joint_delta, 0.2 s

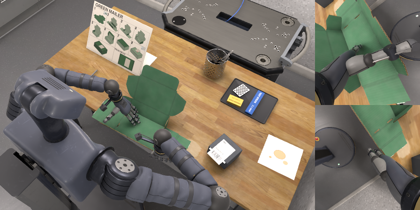R joints 54 60 -84 133 67 -89 53, 254 -219 848, -67 -25 -70, 65 24 -72, 30, tips 55 104 74, 27 144 96, 4 153 102, -18 145 98, -40 123 85. L joints 50 41 -78 107 59 -72 -13, 414 137 780, -7 40 -91, -21 89 41, 96, tips 122 -2 32, 27 -144 97, 4 -160 94, -18 -145 98, -39 -123 85. Torso joints 707. Base. Camera -102 -491 2063, 45 32 -83, 59 -81 0

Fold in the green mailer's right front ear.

R500494501498503497503501i500500500m500500500l500501500 L506484486483499470501500t500501499i500500500m506509512r500500500 B500500500
